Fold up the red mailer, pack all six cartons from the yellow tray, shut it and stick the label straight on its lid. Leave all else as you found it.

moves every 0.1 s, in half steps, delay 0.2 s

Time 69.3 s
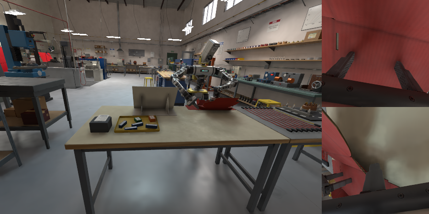C519 R603611586568571482427562470000e535539655 L656620614500600499400500491087e717550651

R544478530489508519500
R547486524494508516500
R556492518500508514500e538470467 Le502510506
R563500508504508517500
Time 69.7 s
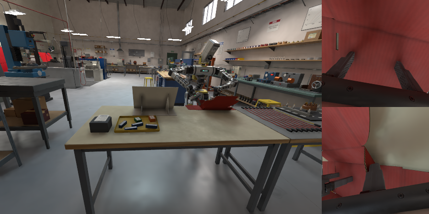C519 R611605594554579469416545469000e536523651 L656620614500600499400500491087e716550651

R564512495509508521500
R560524482513508523500
R550538471512508518500
R537542466507506514500
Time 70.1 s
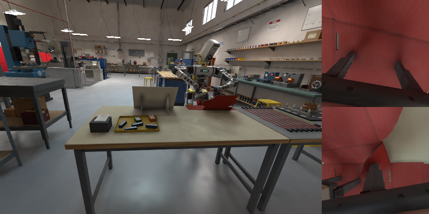C519 R625606595540587470409534476000e551523641 L656620614500600499400500491087e716550651

R519528475504504509500
R502506492501500502500
R472476519495496489500
R443456538490492478500e400474541
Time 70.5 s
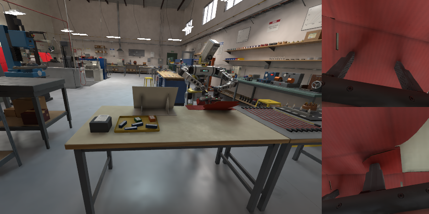C519 R631612590531591473405526481000e561526637 L656620614500600499400500491087e716550651

R422466523489490473500e391484556 Le501508504
R411488504491490475500e403502560
R413500510491492482500
R422498531491496489500
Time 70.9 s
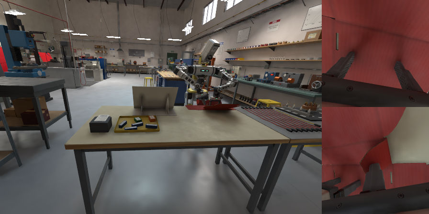C519 R615605595548582469413540472000e539523648 L656620614500600499400500491088e717550651

R436492559491500497500
R449488582489502502500
R456484592488504503500
R460486587488504503500
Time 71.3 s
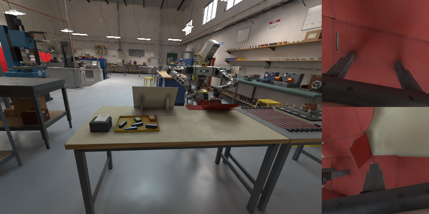C519 R602603606552578464415542468000e523524665 L656620614500600499400500491088e717550651

R476492550492502503500
R493498514
hold
hold
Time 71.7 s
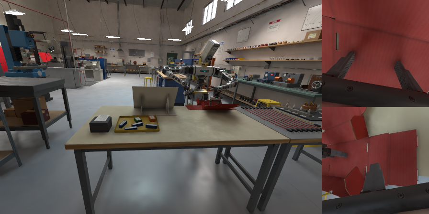C519 R595600621549576457413537467000e515526680 L656620614500600499400500491088e717550651

R501520523494502502500
R501538552486504504500
R501542562482506505500e491540537
R500542558480506506500e497542531
